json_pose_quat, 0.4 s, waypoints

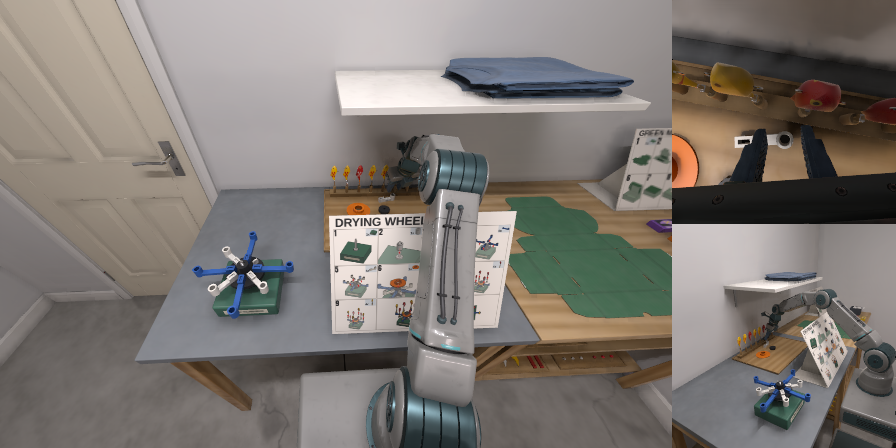R 774 -123 64, 40 9 -91, 25 -97 1, 33. Base. Camera 5 146 616, 72 -4 -69, -5 -100 0
{"arm": {"position": [0.774, -0.123, 0.064], "rotation": [0.020, -0.970, -0.125, -0.210], "gripper": 0.033}, "base": [0.000, 0.000, 0.000]}

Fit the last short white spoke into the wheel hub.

{"arm": {"position": [0.775, -0.123, 0.035], "rotation": [0.019, -0.970, -0.119, -0.209]}}
